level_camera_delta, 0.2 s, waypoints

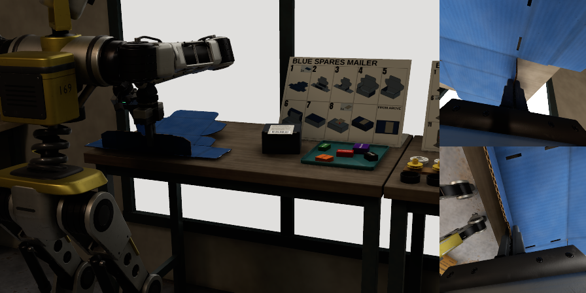R -235 497 1874, 3 100 5, 42 -6 91, 3. L -295 472 2073, 29 87 40, -89 9 44, 2. Base. Camera 541, -1 27 96, 100 3 0

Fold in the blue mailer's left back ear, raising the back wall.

R501508503495501502497 L503502494513498506498 B500500500
